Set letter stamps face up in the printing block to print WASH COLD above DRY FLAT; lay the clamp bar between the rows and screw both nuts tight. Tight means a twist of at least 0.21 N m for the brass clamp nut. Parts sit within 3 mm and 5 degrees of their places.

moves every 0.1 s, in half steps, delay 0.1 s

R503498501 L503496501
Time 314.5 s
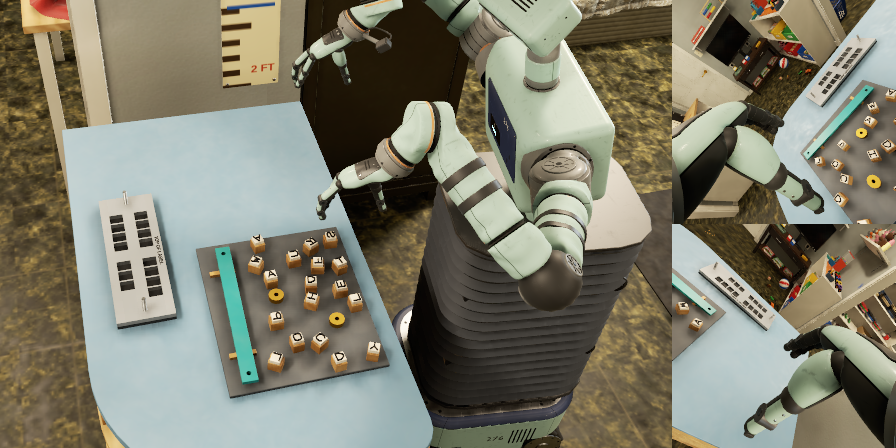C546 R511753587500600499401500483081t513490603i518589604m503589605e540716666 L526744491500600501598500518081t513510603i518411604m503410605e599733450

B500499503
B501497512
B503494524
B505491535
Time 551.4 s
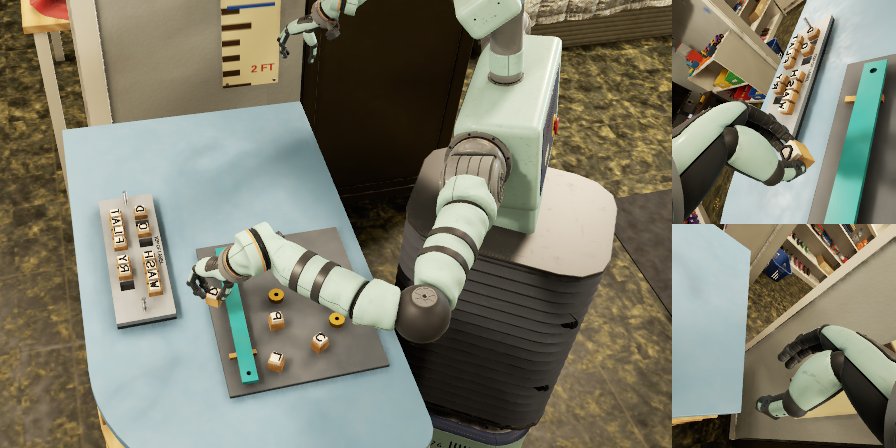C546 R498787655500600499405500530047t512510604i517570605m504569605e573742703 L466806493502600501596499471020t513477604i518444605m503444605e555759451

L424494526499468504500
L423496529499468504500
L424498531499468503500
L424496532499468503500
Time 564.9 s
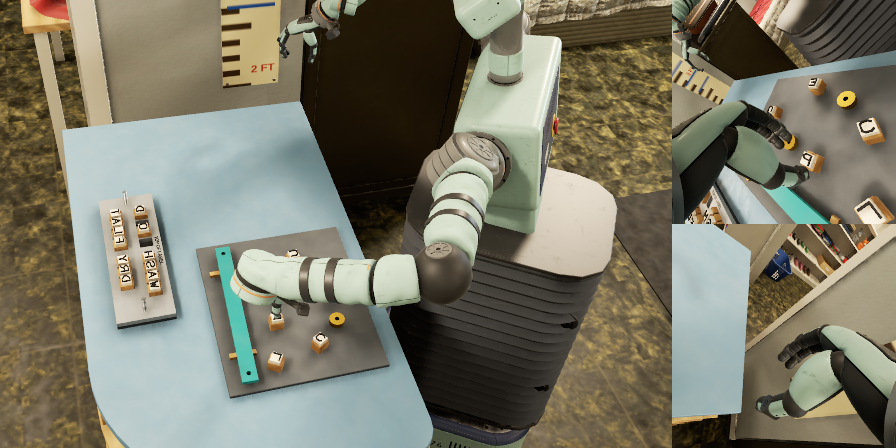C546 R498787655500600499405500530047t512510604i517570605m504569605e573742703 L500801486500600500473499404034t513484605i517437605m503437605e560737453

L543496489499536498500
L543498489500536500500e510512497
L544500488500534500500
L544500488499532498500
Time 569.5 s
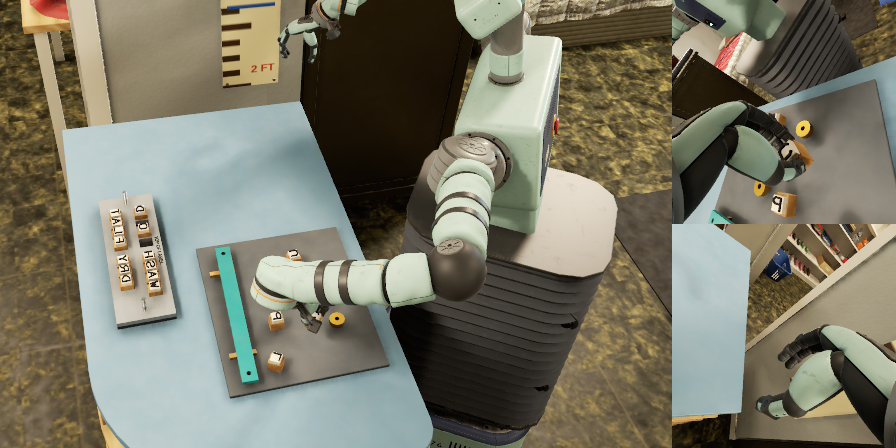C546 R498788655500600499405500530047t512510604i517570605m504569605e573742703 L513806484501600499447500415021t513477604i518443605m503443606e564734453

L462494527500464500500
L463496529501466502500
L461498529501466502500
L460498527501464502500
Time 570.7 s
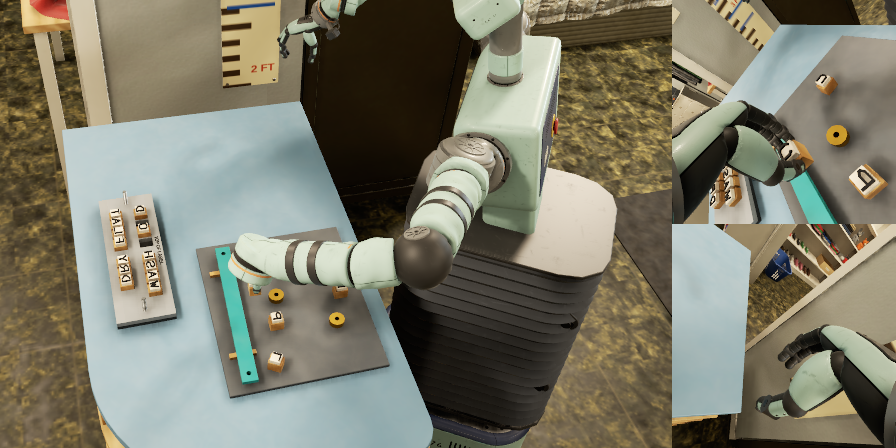C546 R498787655500600499405500530047t512510604i517570605m504569605e573742703 L484806501501600500526500404021t513477604i518443605m503443606e552733457

L459496530501466502500
L462496527500464500500t502481494i499513496m500508497
L462498525498464501500
L460498527499464503500
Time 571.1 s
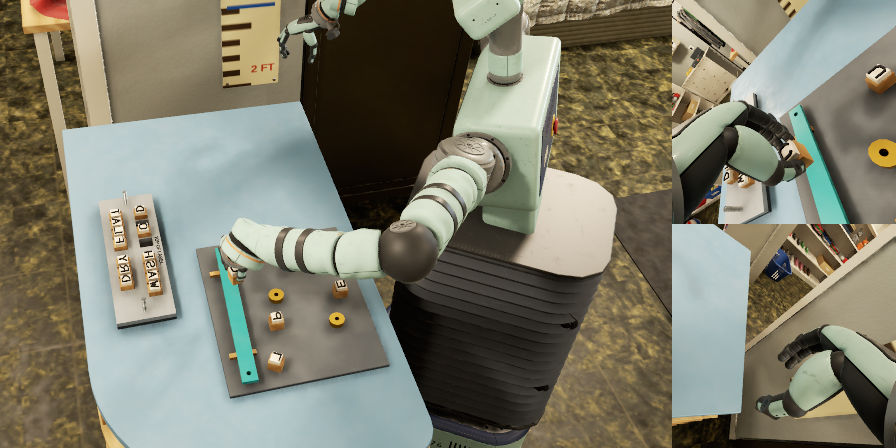C546 R498787655500600499405500530047t512510604i517570605m504569605e573742703 L475806507502600500551499414021t513477604i518443605m503443605e547732459

L459498530501464502500e462490520
L458496528501466502500
L460496527499466503500
L460498527499464503500
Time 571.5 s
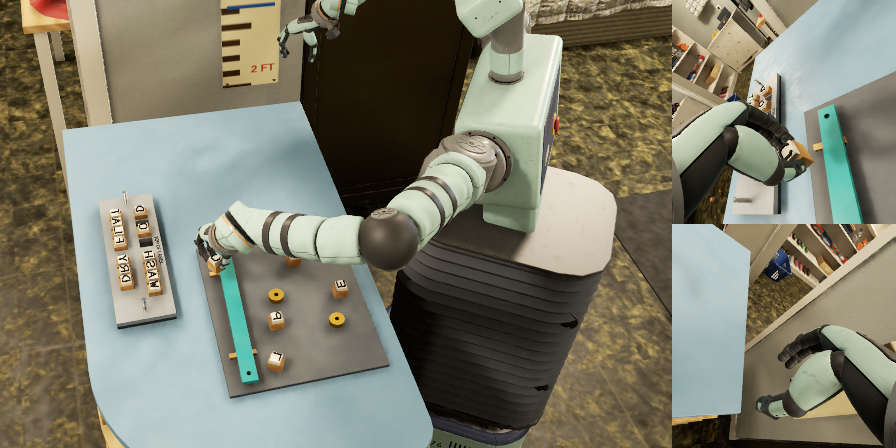C546 R498787655500600499405500530047t512510604i517570605m504569605e573741703 L465806513502600500572499431021t513477604i518444605m503444605e539730463

L458496528499464503500
L457496528499466503500
L458496528499466503500
L458496528499464503500
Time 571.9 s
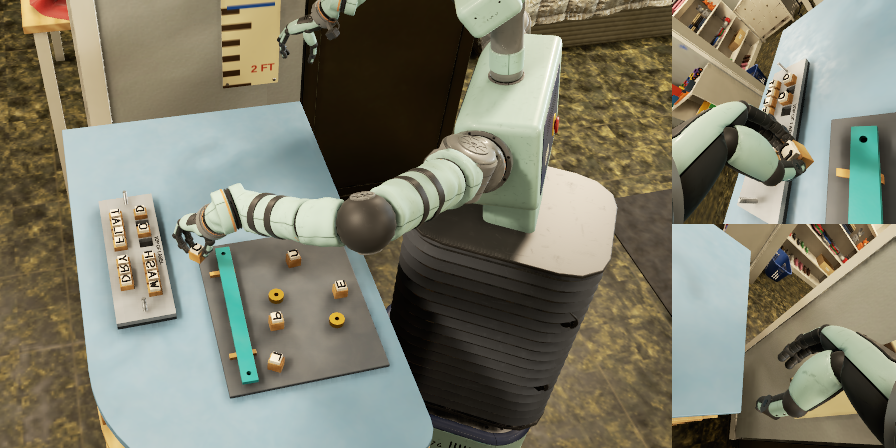C546 R498788655500600499405500530047t512510604i517570605m504569605e573741703 L456806519501600500588499453021t514477604i518444605m503444605e531729469

L458496526501464502500
L458496526500466500500
L460498527499466503500
L462498527497464503500e459496555
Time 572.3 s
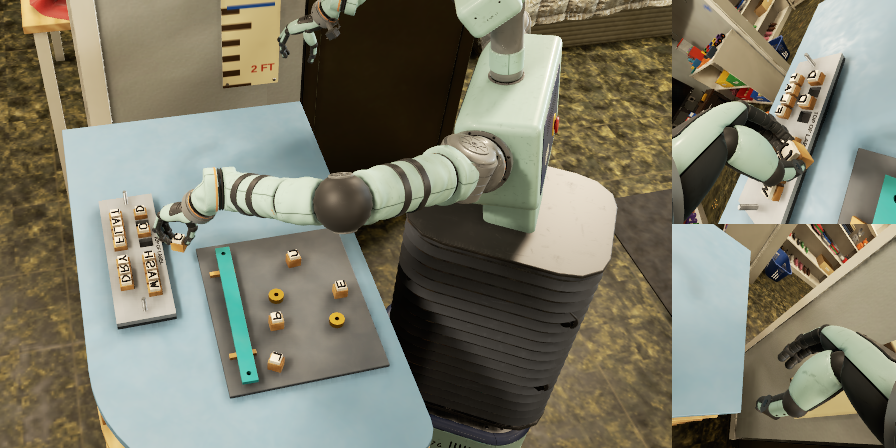C546 R498787655500600499405500530047t512510604i517570605m504569605e573741703 L446806525501600501598499478021t514477604i518444605m503444605e522728478

L462496527499464503500
L462496527499464503500
L462496527498466501500
L462498527498466501500
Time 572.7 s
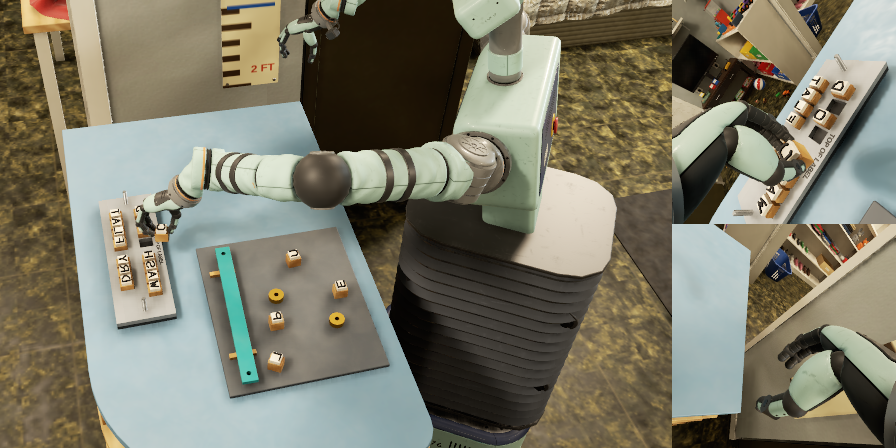C546 R498787656500600499405500530047t512510604i517570605m504569605e573742703 L437806531500600501600500506021t514477604i518444605m503444605e514727489

L464500524499468503500
L469506520499472503500
L481516514500482500500
L494522506500492500500
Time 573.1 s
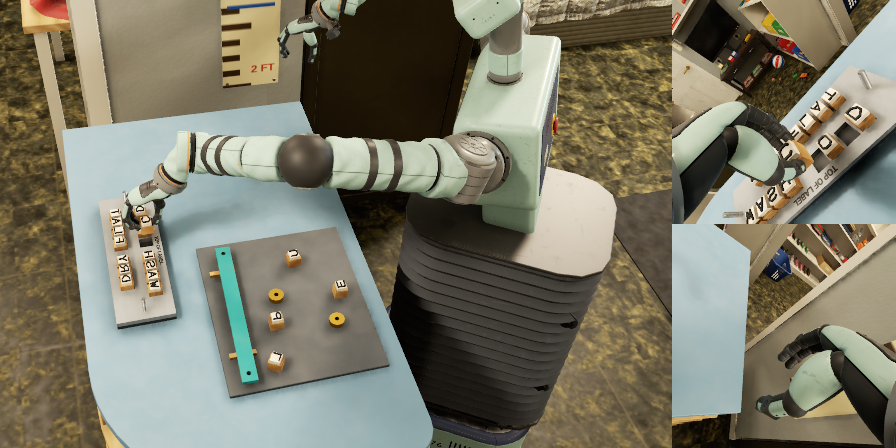C546 R498788656500600499405500530047t512510604i517570605m504569605e573742703 L430807536500600500596500526021t514477604i518444605m503444605e507730502

L501520502
L502514499e494508514
hold
hold
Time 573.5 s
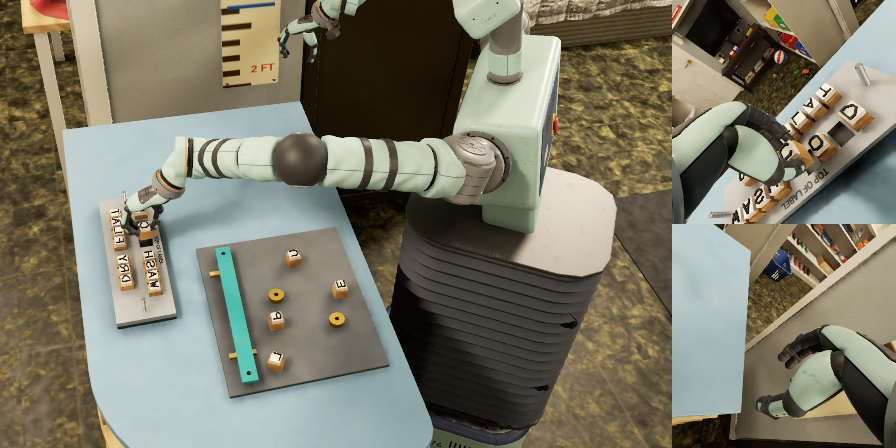C546 R498787655500600499405500530047t512510604i517570605m504569605e573741703 L429812537500600500595500530021t514477604i518444605m503444605e505732505

hold
L504500499
L502506499
L502510499499502503500
L502512499499504503500
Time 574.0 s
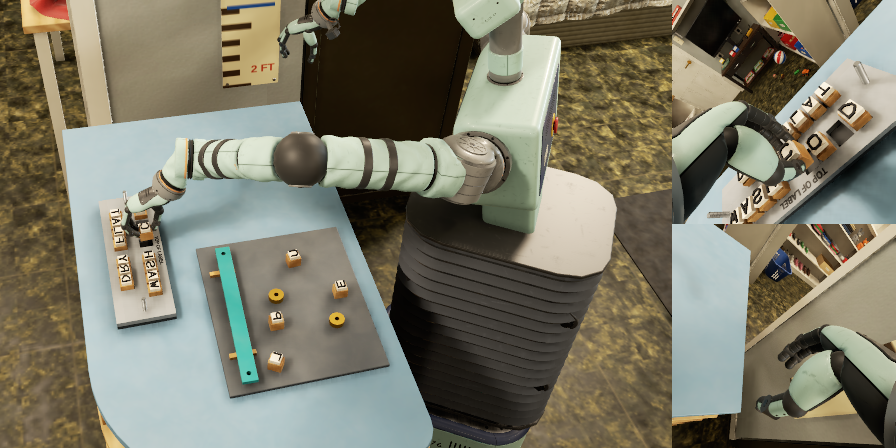C546 R498787656500600499405500530047t512510604i517570605m504569605e573742703 L429813537500600500595500530021t514477604i518444605m503444605e505733506

L501512497
L501506497
L502500499
L503498501
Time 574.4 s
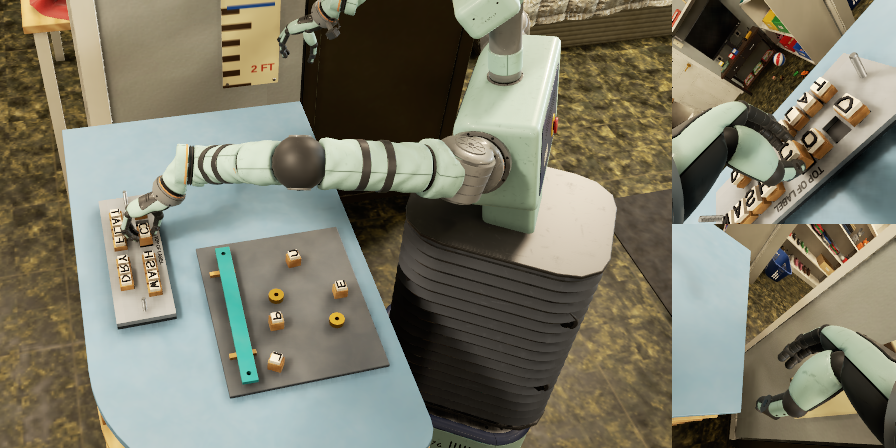C546 R498788656500600499405500530047t512510604i517570605m504569605e573742703 L428816536499600500596501528021t514477604i518444605m503444605e505734506

hold
hold
L502498499
hold
L502498499
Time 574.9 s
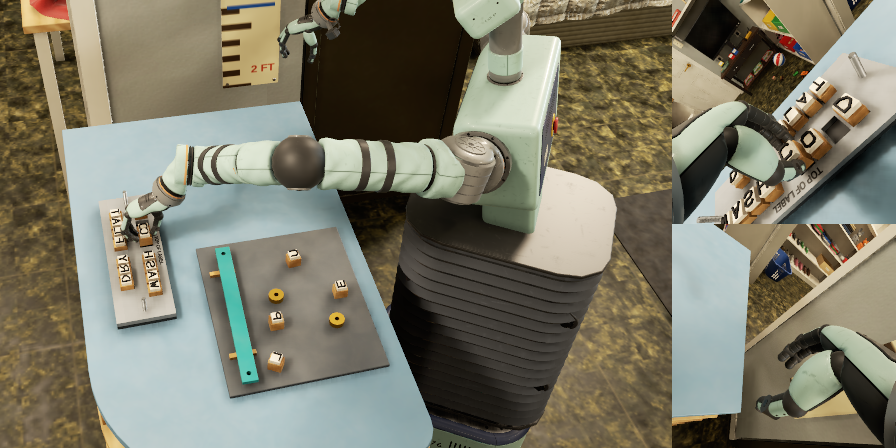C546 R498787656500600499405500530047t512510604i517570605m504569605e573742703 L428816536499600500596501528021t514477604i518444605m503444605e505734506

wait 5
L503498497
hold
hold
hold
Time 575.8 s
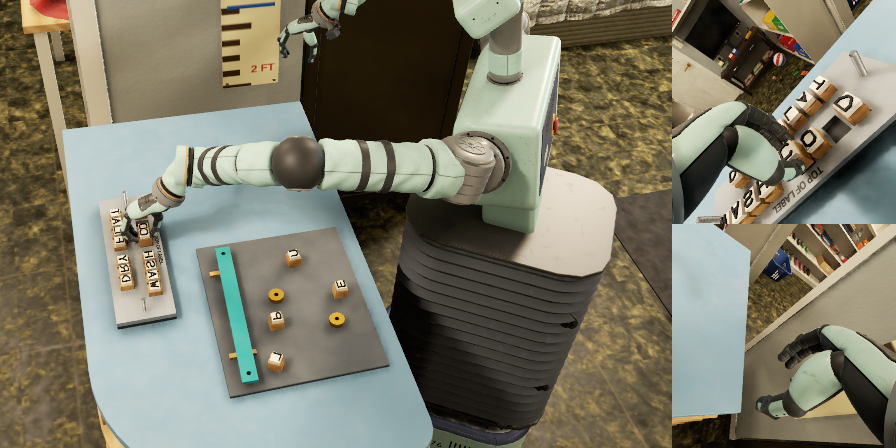C546 R498787656500600499405500530047t512510604i517570605m504569605e573742703 L428817536499600500596501528021t514477604i518444605m503444605e504735506

hold
L504496501
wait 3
L503498501
hold
L502500499
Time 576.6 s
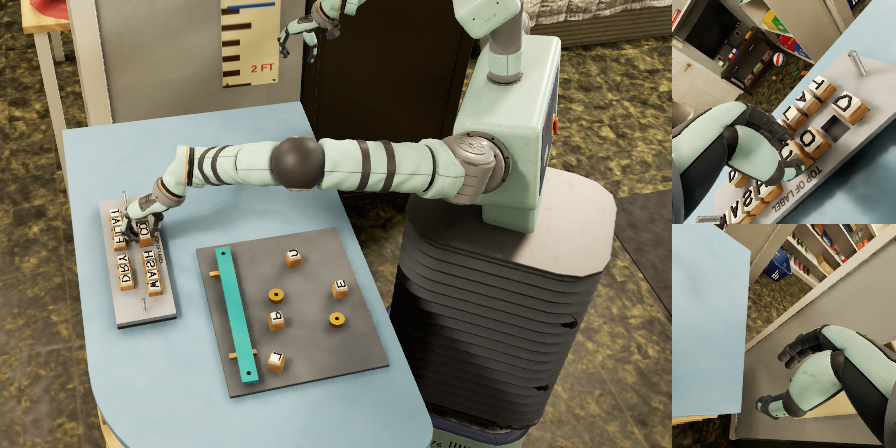C546 R498787656500600499405500530047t512510604i517570605m504569605e573742703 L428817536499600500596501528021t514477604i518444605m503444605e504735506

Lt501482495m501508497
L504500499
hold
L502500499
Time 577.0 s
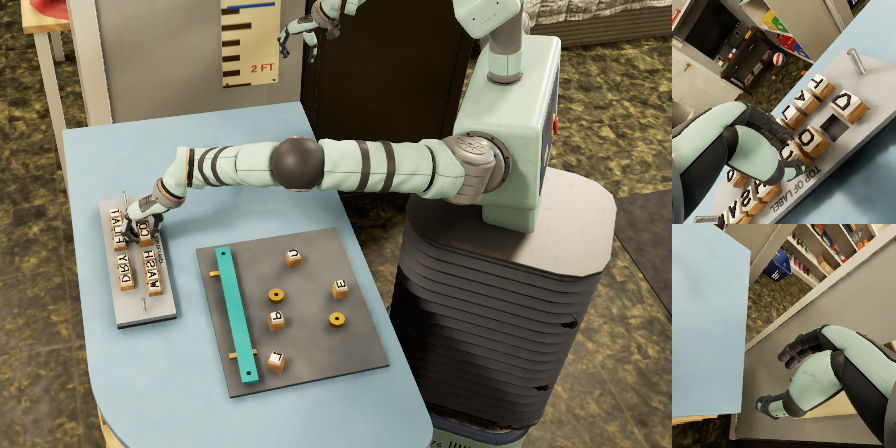C546 R498787656500600499405500530047t512510604i517570605m504569605e573742703 L428818536499600500596501528021t513477605i518444605m504444605e504735506

hold
L502500499
hold
L504498501
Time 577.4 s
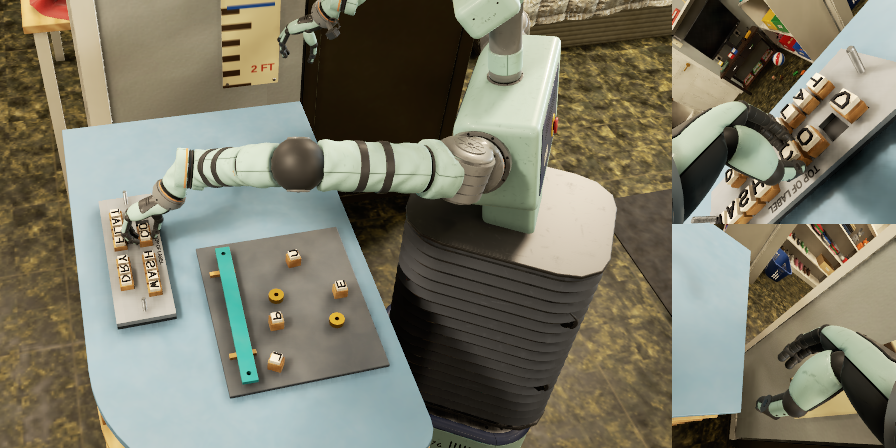C546 R498787656500600499405500530047t512510604i517570605m504569605e573742703 L428818536499600500596501528021t513477605i518444605m504444605e504736506

L504498501
L502500499
L502500499
L502498499
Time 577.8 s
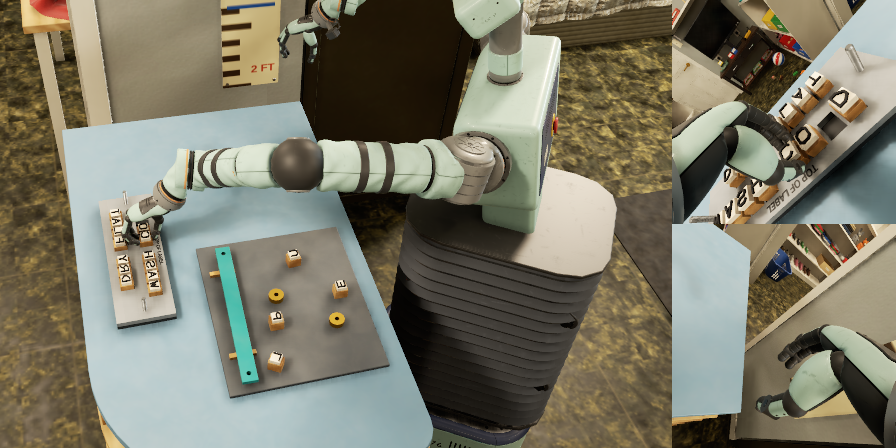C546 R498787656500600499405500530047t512510604i517570605m504569605e573742703 L428819536499600500596501528021t513477605i518444605m504444605e504736506

L502498499
L504500499
L504500499t502481494m500507497
hold
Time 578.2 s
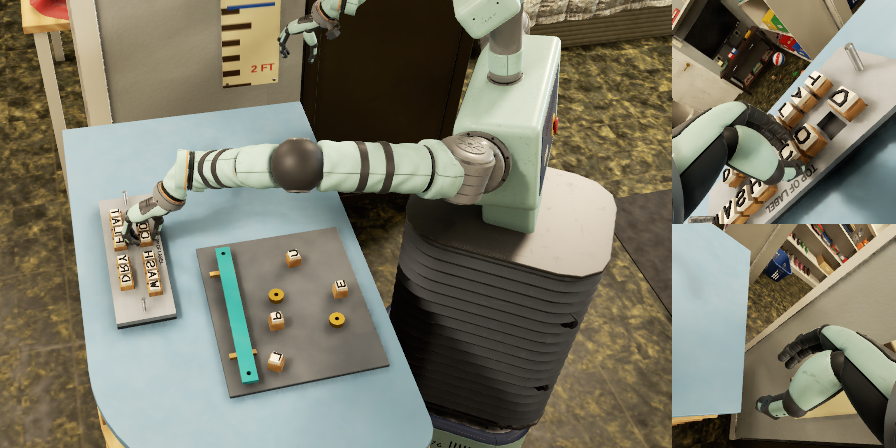C546 R498787656500600499405500530047t512510604i517570605m504569605e573741703 L428819536499600500596501528021t513477605i518444605m504444605e504736507

L502500499
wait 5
L502498499t501490497i499506498m500503499
Lt501500500i500501500m500501500
Lt500501500i500499500m500499500
Lt500501500i500498500m500498500
Lt500501500i500497500m500497500
Lt500502500i500497500m500497500
Lt500503500i500497500m500497500
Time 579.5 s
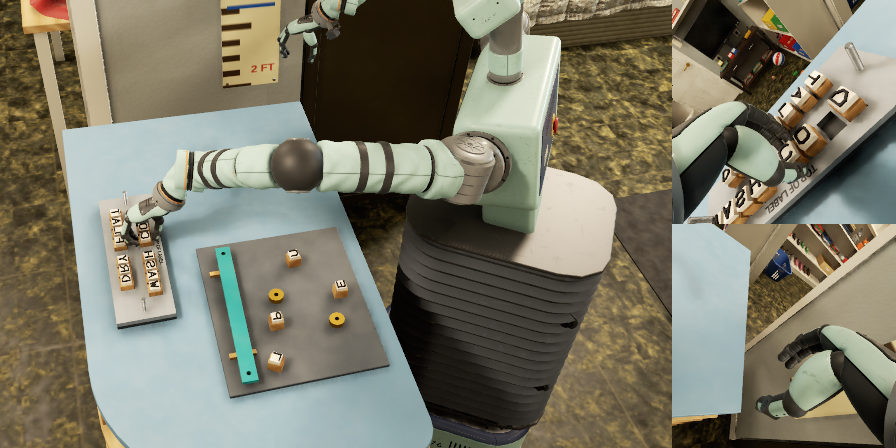C546 R498788656500600499405500530047t512510604i517570605m504569605e573742703 L428819536499600500596501528025t514480605i518442605m503442605e504736507

Li500499500m500499500
Lt500502500m500499500
hold
L502494499
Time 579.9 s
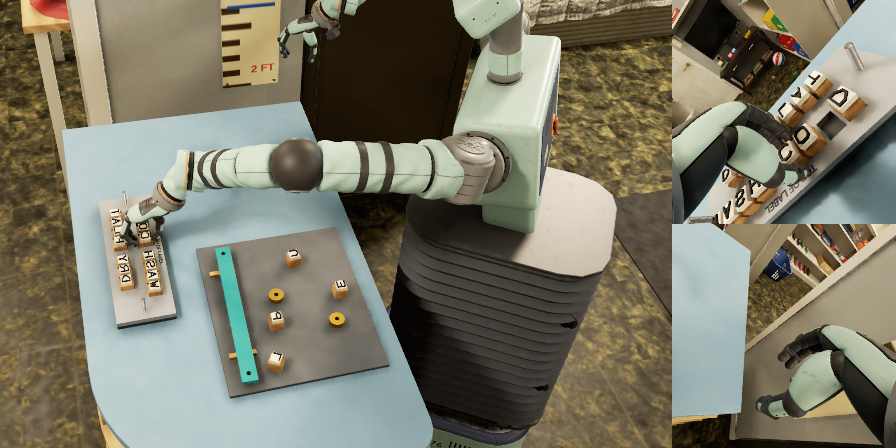C546 R498787656500600499405500530047t512510604i517570605m504569605e573742703 L428819536499600500596501528030t513482605i518440605m503440605e504736507

L502490499
L504482499
L506474500
L504470501i500499500
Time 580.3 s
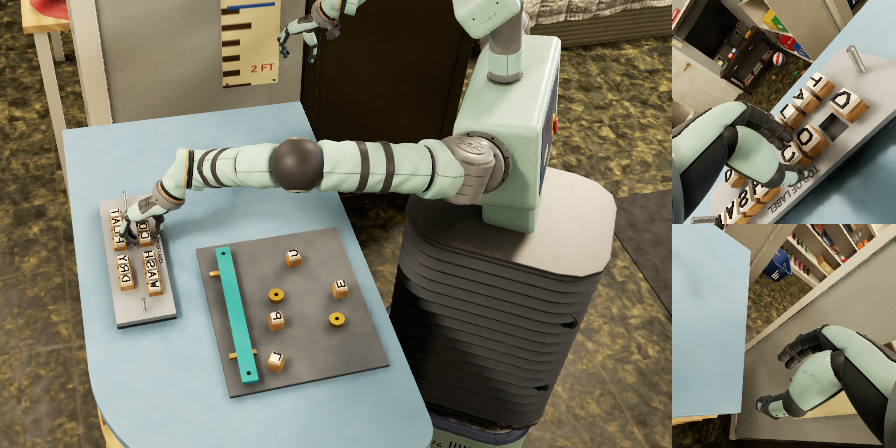C546 R498788656500600499405500530047t512510604i517570605m504569605e573742703 L428818536499600500596501528030t513483605i518440605m503440605e504735506

L504468501
L503472501t499500500
Lm500499500
hold
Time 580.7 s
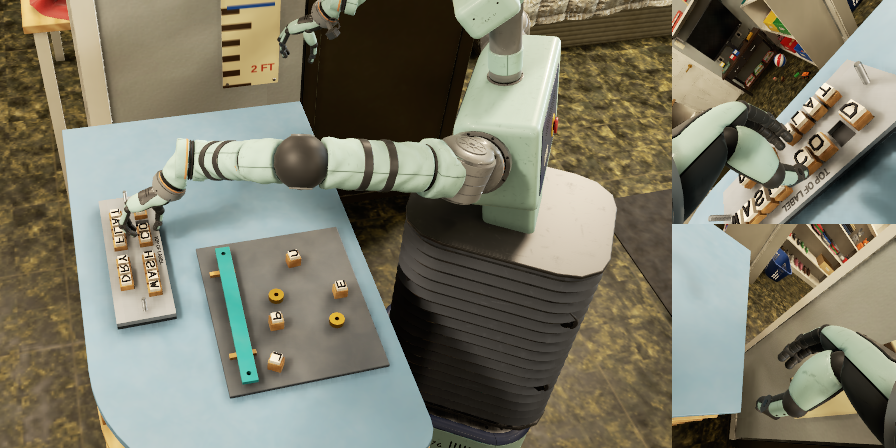C546 R498787656500600499405500530047t512510604i517570605m504569605e573741703 L428812536499600500596501528031t513483605i518439605m503440605e505732505

hold
L505486494499502498500
L510474486497506497500
L521468472494512494500
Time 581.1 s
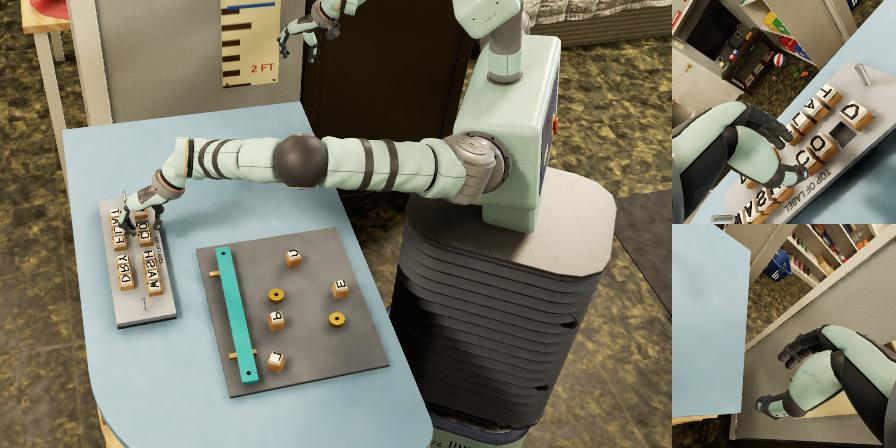C546 R498788656500600499405500530047t512510604i517570605m504569605e573742703 L428811536500600500596500527032t513483605i518439605m503439605e506732504

L529468459488520489500
L532472450486526488500
L534476449487528485500t500501499i500498500m500498500
L536482449487530485500
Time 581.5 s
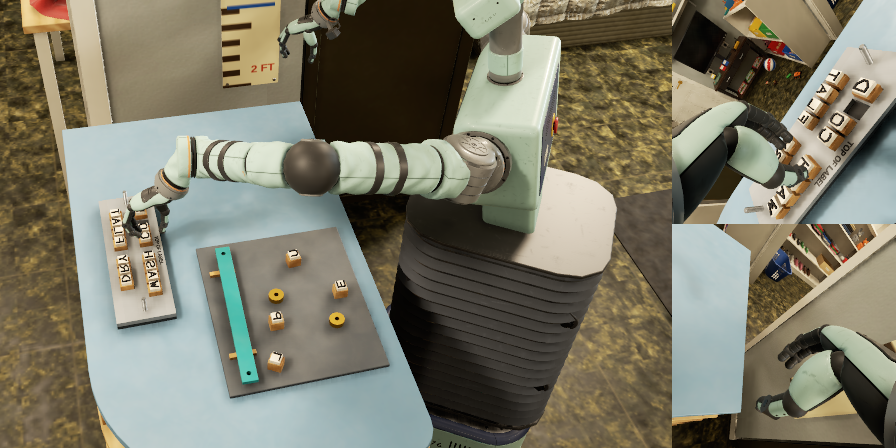C546 R498787656500600499405500530047t512510604i517570605m504569605e573741703 L434805527506599491599495513032t512483605i518439605m503439605e510728495

L537486451487530485500t500501500m500499500
L536488455489530485500
L535490457491532484500
L533492460491532484500e519498475
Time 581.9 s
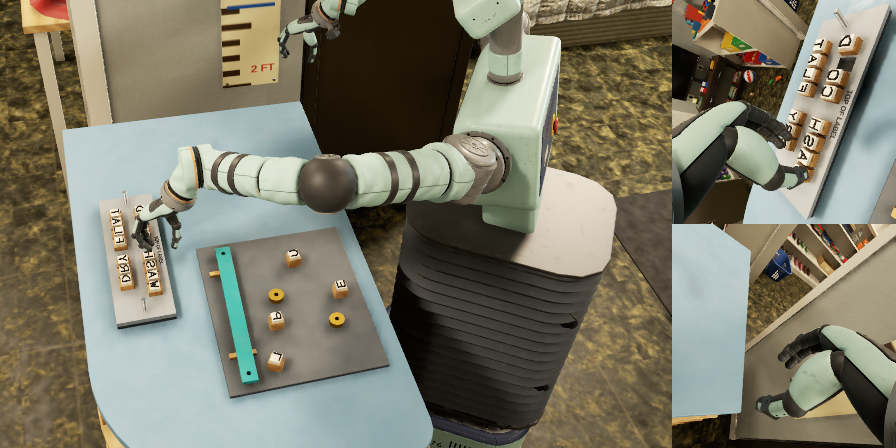C546 R498787655500600499405500530047t512510604i517570605m504569605e573742703 L441802516513597480598485491034t512484604i518437605m503437605e517727485

L534492462491532486500
L533494464493532485500
L531496465493532485500
L531494467493532485500
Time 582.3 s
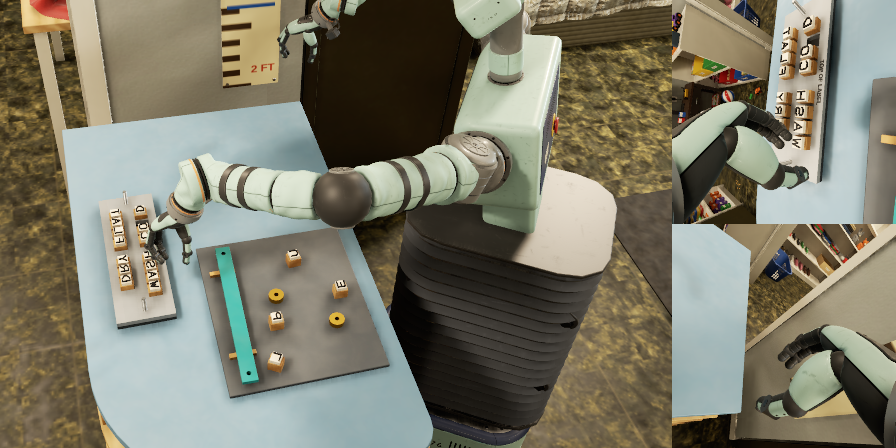C546 R498787655500600499405500530047t512510604i517570605m504569605e573741703 L449801507517594470591473468034t512484605i518437605m503437605e522727478

L530496469495532485500
L528498470498532486500
L528498470498532486500
L526498471496534487500
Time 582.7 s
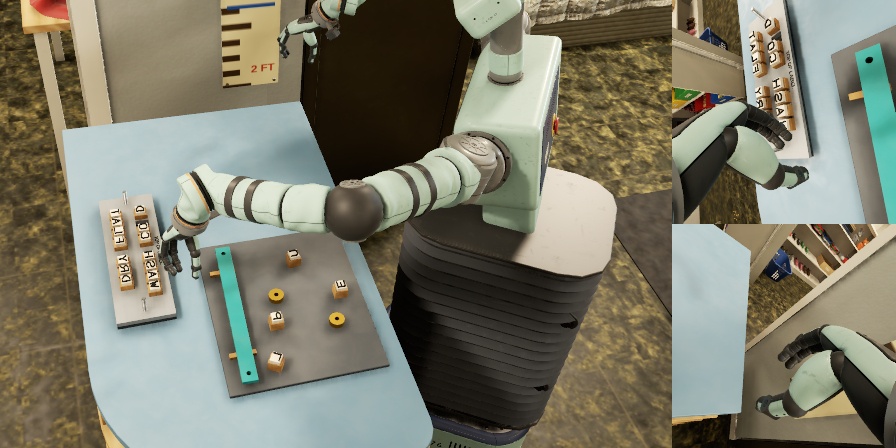C546 R498787655500600499405500530047t512510604i517570605m504569605e573741703 L455801500518591462577462448034t512484605i518437605m503437605e527728473

L525498473498534486500
L525498473500532485500
L525496473498532488500
L524496478498534488500
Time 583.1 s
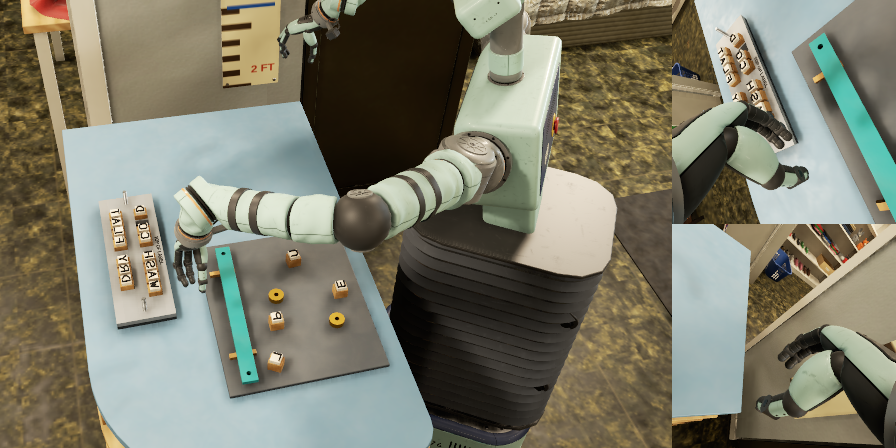C546 R498787655500600499405500530047t512510604i517570605m504569605e573741703 L459801494517588456559455433034t512484605i518437605m503437605e529729470

L524498478500534485500
L523498480502532487500
L521498481502532487500
L521496481500534487500
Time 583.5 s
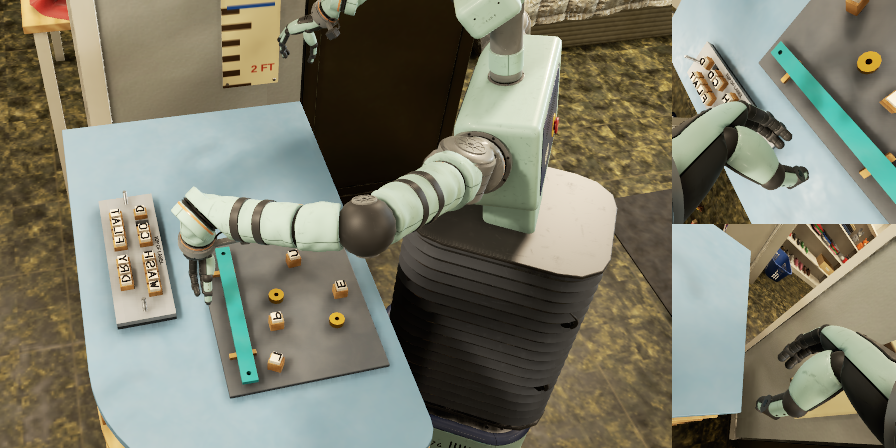C546 R498787655500600499405500530047t512510604i517570605m504569605e573741703 L465801488513587452532451419034t512484605i518437605m503437605e531730468

L521496481500534487500
L520496483502534487500
L520496483503532489500e494498506
L520496483503532489500
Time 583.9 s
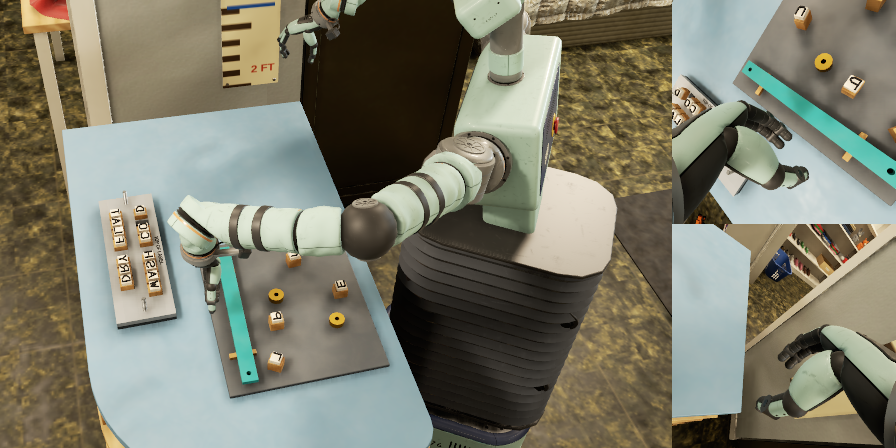C546 R498787655500600499405500530047t512510604i517570605m504569605e573741703 L468801484509586450504450414034t512484605i518437605m503437605e531731468

L520494483503534489500
L520496483503534489500
L520496483505532488500
L520496485505532488500
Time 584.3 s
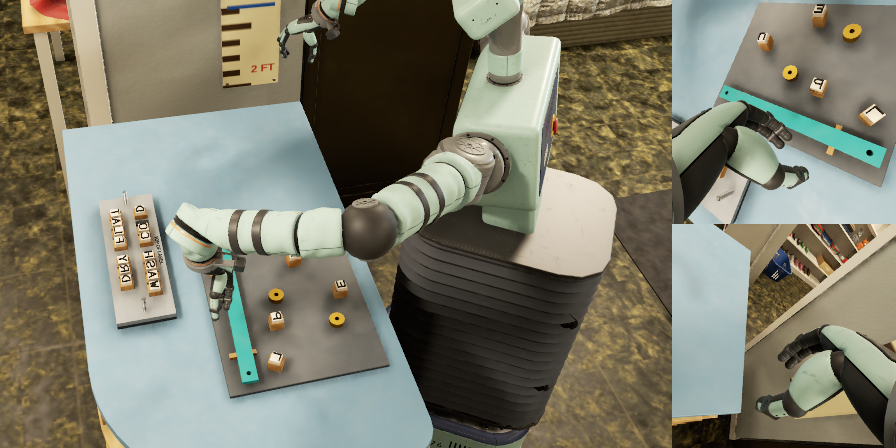C546 R498787655500600499405500530047t512510604i517570605m504569605e573742703 L472801480503587451477453415034t512484605i518437605m503437605e532731468

L520496485505534488500
L518496484505534488500
L518496484505532488500
L519496488505532488500
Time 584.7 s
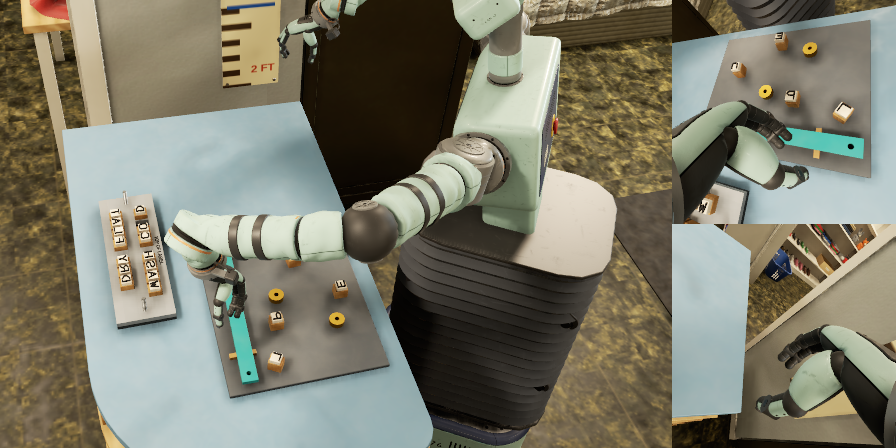C546 R498787655500600499405500530047t512510604i517570605m504569605e573742703 L476801476499589455452460422034t512484605i518437605m503437605e532732467

L520496490505534490500
L520496490507534489500
L520496490507534489500
L520498491507532489500
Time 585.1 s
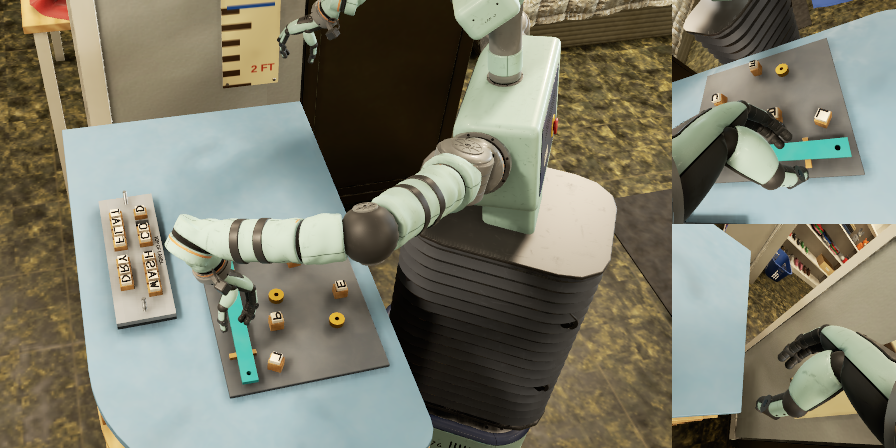C546 R498787655500600499405500530047t512510604i517570605m504569605e573742703 L480801473495592460430468436034t512484605i518437605m503437605e532732467

L520498491507532489500
L520498491510532491500
L520496491510532491500
L520496491510532491500
